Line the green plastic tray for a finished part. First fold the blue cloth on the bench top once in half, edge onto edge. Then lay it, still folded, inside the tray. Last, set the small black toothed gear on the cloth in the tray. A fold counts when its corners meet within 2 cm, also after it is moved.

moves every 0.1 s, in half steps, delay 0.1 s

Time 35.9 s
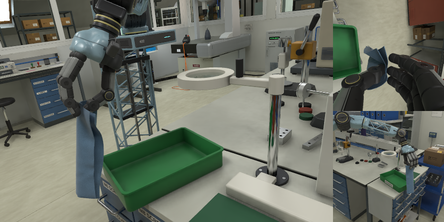C520 R444538379456585471425447459000t500483677i530509677m500506673r470508677e484455512

hold
hold
hold
hold
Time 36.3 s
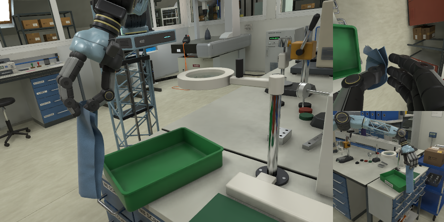C520 R444538379456585471425447459000t500483677i530509677m500506673r470508677e484455512

hold
hold
hold
hold
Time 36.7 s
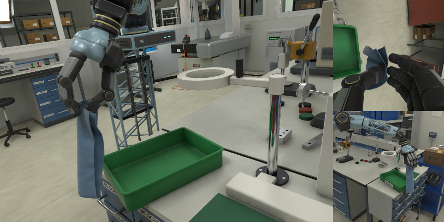C520 R444538379456585471425447459000t500483677i530509677m500506673r470508677e484455512

hold
hold
hold
hold
